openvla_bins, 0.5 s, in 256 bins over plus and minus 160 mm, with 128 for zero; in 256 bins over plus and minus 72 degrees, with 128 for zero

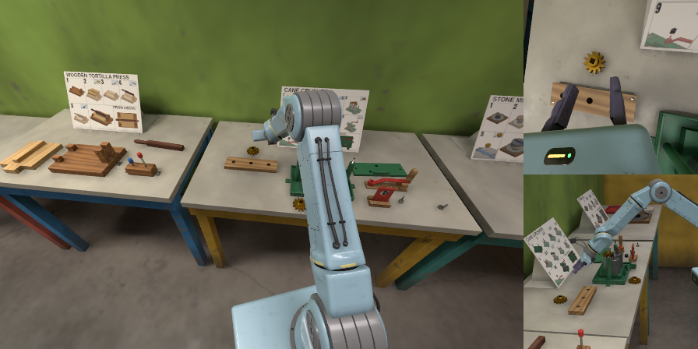R 29 -169 948, -14 -2 99, 98 -13 14, 50. Base. Camera 696, 0 -71 -71

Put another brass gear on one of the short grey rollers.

95 134 188 130 123 123 176 128 128 128
